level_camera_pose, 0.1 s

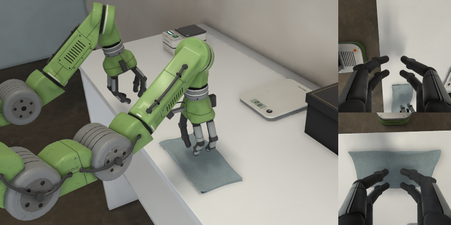R 30 647 886, 0 100 0, -44 0 90, 24, tips 18 -20 147, 18 20 146, -18 20 146, -18 -20 146. L -156 603 1105, 19 98 9, 88 -21 43, 25, tips 19 20 147, 18 -20 146, -18 -20 147, -18 20 147. Camera 1599, -4 52 85, 100 7 0
R507662471500600500456500590024t500500500i500500500m500500500r500500500 L461651526519598509588479543025t500500500i500500500m500500500r500500500

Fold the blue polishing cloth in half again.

R507663471500600500457500590024 Lt500501500i500499500r500501500
